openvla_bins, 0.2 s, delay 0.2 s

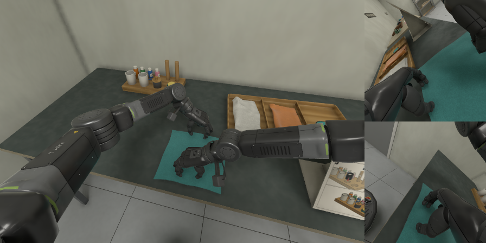R 26 192 603, -1 70 71, -97 -18 16, 46, tips 15 16 125, 24 78 125, 6 78 125, -10 40 66, -21 39 60. L 72 57 738, 3 71 71, -97 -15 19, 47, tips 15 -16 125, 23 -78 126, 7 -78 125, -10 -40 66, -21 -39 60. Base. Head 14 43. Camera 594, -1 -70 -71

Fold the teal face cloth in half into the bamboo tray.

128 128 129 128 128 128 123 128 128 128 128 128 128 128 128 128 128 128 128 128 128 128 128 129 129 128 128 128 125 128 128 128 128 128 128 128 128 128 128 128 128 128 128 128 128 128 128 128 128
